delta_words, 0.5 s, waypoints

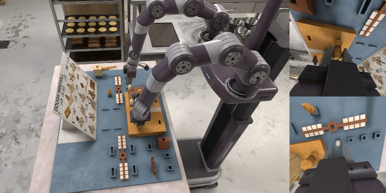R -57 943 968, -15 99 -2, -14 0 99, 30. L 11 911 649, -4 94 35, -99 1 -14, 34. Base. Camera 1914, 3 74 67, 100 -5 0

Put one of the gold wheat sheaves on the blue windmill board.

R right 20 up 117 near 20 tipaway 0 L right 51 up 19 near 70 tipaway 0 close 9 B500500500
